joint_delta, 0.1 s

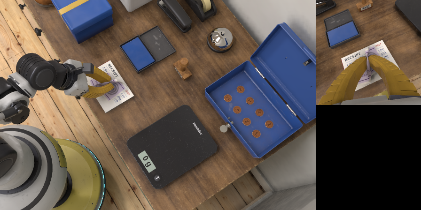R joints -16 -20 131 -21 59 -143, 407 26 25, 58 -15 -80, -26 -97 0, 2. Torso joints 10. Camera 302 -364 1022, 18 24 -95, 84 -55 2

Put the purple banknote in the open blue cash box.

R510456421505495490503
